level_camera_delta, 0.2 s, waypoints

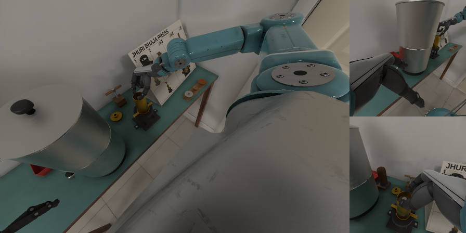R -149 374 346, -37 82 -43, -76 -1 65, 15, tips 15 26 124, 15 68 125, 6 43 73. L -307 417 -74, 58 75 33, 50 0 -87, 96, tips 15 12 123, 21 -106 124, 4 -106 125. Base. Camera 569, 0 85 53, 100 0 0

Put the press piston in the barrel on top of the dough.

R501497501500501500502t500498500i501500500m500500501 B500500500
